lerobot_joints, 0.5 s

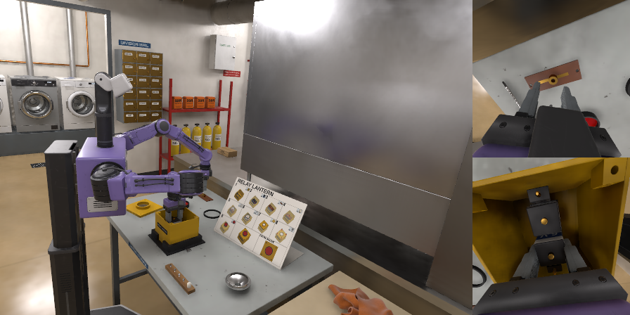R joints 97 20 69 118 -69 -84 10, 341 -6 81, 0 0 -100, -93 -36 0, 48. L joints 115 31 10 64 -12 -62 1, 589 440 67, 0 0 -100, -16 -99 0, 44. Torso joints 743. Base. Camera 148 -1345 809, 33 90 -28, 95 -32 8
{"right_j1.pos": 97.4, "right_j2.pos": 20.3, "right_j3.pos": 68.7, "right_j4.pos": 118.2, "right_j5.pos": -68.5, "right_j6.pos": -83.6, "right_j7.pos": 10.0, "right_grip.pos": 51, "left_j1.pos": 114.9, "left_j2.pos": 31.2, "left_j3.pos": 10.1, "left_j4.pos": 63.6, "left_j5.pos": -11.7, "left_j6.pos": -61.7, "left_j7.pos": 0.7, "left_grip.pos": 47, "t1.pos": 742.5, "forward.pos": 0.0, "left.pos": 0.0, "turn_left.pos": 0.0}

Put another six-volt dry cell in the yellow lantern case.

{"right_j1.pos": 96.3, "right_j2.pos": 19.9, "right_j3.pos": 67.7, "right_j4.pos": 117.6, "right_j5.pos": -70.3, "right_j6.pos": -82.6, "right_j7.pos": 9.9, "right_grip.pos": 40, "left_j1.pos": 115.0, "left_j2.pos": 31.2, "left_j3.pos": 10.1, "left_j4.pos": 63.7, "left_j5.pos": -11.7, "left_j6.pos": -61.6, "left_j7.pos": 0.6, "left_grip.pos": 47, "t1.pos": 742.6, "forward.pos": -0.1, "left.pos": 0.0, "turn_left.pos": 0.0}
